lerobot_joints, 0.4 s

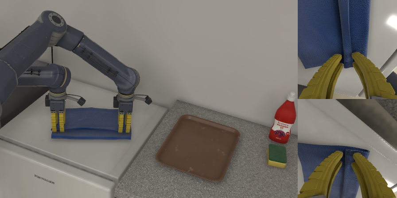R joints 96 -6 127 86 62 64 -23, 590 -481 21, 0 0 -100, -93 -36 0, 28. L joints 61 -14 -77 72 99 -123 55, 492 -236 22, 0 0 -100, -93 -37 0, 28. Camera -738 -883 1072, 82 19 -54, 28 -96 9
{"right_j1.pos": 96.3, "right_j2.pos": -6.1, "right_j3.pos": 127.0, "right_j4.pos": 86.0, "right_j5.pos": 62.1, "right_j6.pos": 64.1, "right_j7.pos": -23.2, "right_grip.pos": 25, "left_j1.pos": 60.6, "left_j2.pos": -14.4, "left_j3.pos": -77.1, "left_j4.pos": 72.4, "left_j5.pos": 98.8, "left_j6.pos": -122.9, "left_j7.pos": 55.1, "left_grip.pos": 25}

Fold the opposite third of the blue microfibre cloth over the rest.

{"right_j1.pos": 94.5, "right_j2.pos": -7.5, "right_j3.pos": 124.1, "right_j4.pos": 73.1, "right_j5.pos": 55.0, "right_j6.pos": 70.2, "right_j7.pos": -10.8, "right_grip.pos": 24, "left_j1.pos": 63.8, "left_j2.pos": -12.9, "left_j3.pos": -72.9, "left_j4.pos": 64.7, "left_j5.pos": 98.4, "left_j6.pos": -121.4, "left_j7.pos": 44.6, "left_grip.pos": 24}
